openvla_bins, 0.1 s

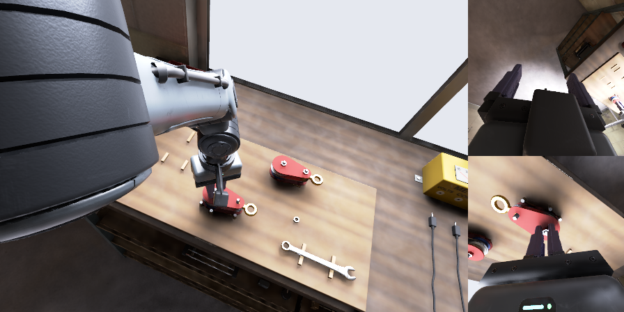R -45 78 617, -9 57 82, -95 20 -24, 12. L -677 -347 517, -9 57 82, 99 1 10, 94. Camera 632, 9 -57 -82

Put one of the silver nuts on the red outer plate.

128 128 128 125 144 151 24 128 128 128 128 128 128 255
